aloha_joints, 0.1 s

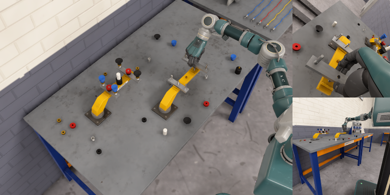R joints 97 66 -98 54 131 -90 -90, 534 -457 1013, 0 1 -100, 23 97 1, 21, tips 14 27 124, 24 63 125, 6 63 125, -10 43 56, -22 42 51. Torso joints 693. Base. Camera 283 562 2155, 27 -51 -82, -89 -45 -2
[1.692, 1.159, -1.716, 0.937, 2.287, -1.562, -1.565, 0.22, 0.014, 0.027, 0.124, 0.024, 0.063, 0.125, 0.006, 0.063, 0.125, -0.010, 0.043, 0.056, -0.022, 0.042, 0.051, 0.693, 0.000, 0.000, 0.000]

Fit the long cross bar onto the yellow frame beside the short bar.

[1.685, 1.158, -1.714, 0.936, 2.287, -1.558, -1.569, 0.06, 0.017, 0.046, 0.119, 0.022, 0.054, 0.122, 0.005, 0.054, 0.121, -0.010, 0.043, 0.056, -0.022, 0.042, 0.051, 0.693, 0.000, 0.000, 0.000]
